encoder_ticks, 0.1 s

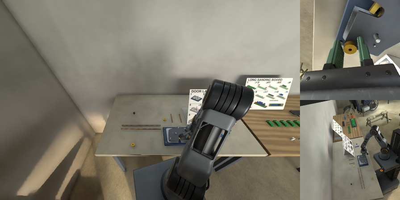R joints 45 23 136 0 21 -153, 280 -221 930, 0 0 -100, 95 32 0, 32. Torso joints 582. Base. Camera 20 145 1615, 71 -19 -68, -26 -97 0
2561,2315,3590,2047,2290,303,32,582,0,0,2048

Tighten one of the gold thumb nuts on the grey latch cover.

2563,2314,3591,2050,2287,170,32,582,0,0,2048
